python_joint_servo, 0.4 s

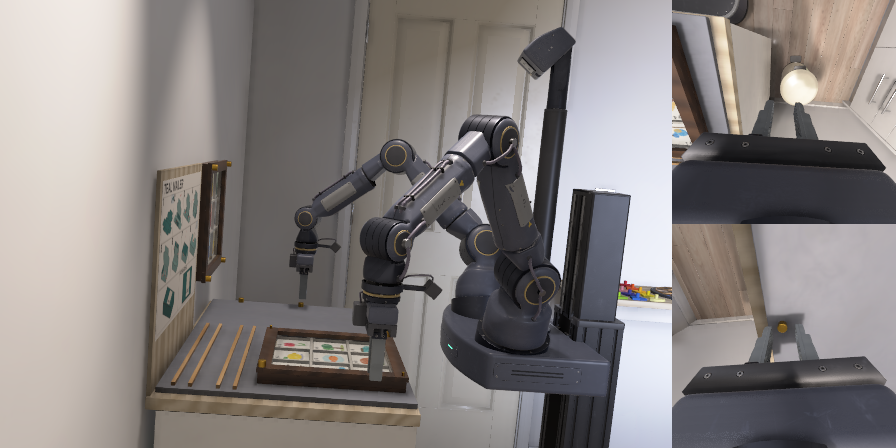R joints 2 45 -20 80 -6 52 -13, 538 -344 893, 0 0 -100, -1 100 0, 31. L joints 13 26 -33 89 -1 55 -40, 400 505 959, 0 0 -100, -1 100 0, 28. Torso joints 536. Base. Camera 521 1636 1332, -3 -99 -11, -100 2 8
right.servo_j([0.035, 0.779, -0.356, 1.395, -0.111, 0.905, -0.223])
right.gripper.move(0.031)
left.servo_j([0.234, 0.450, -0.568, 1.555, -0.024, 0.962, -0.705])
left.gripper.move(0.028)
torso.move(0.536)
base.move(0.000, 0.000, 0.000)

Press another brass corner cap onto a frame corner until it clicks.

right.servo_j([0.036, 0.786, -0.356, 1.401, -0.112, 0.891, -0.220])
left.servo_j([0.233, 0.450, -0.568, 1.555, -0.025, 0.961, -0.704])
